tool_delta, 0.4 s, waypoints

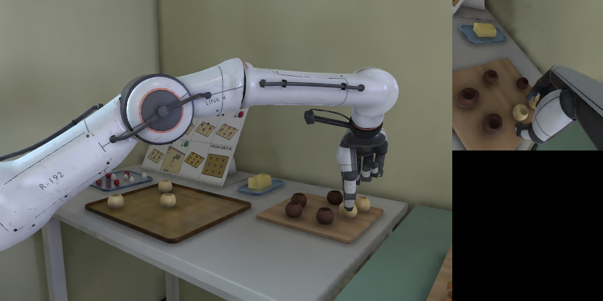R 293 278 835, 0 100 0, 28 0 96, 34, tips 21 28 177, 21 106 178, 9 62 105, -14 57 94, -30 56 85. Base. Camera 343, 0 19 98, 100 1 0

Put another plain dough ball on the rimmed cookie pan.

R501505526500500500489t500508500i500490500m500500500r500500500l501500499 B500500500
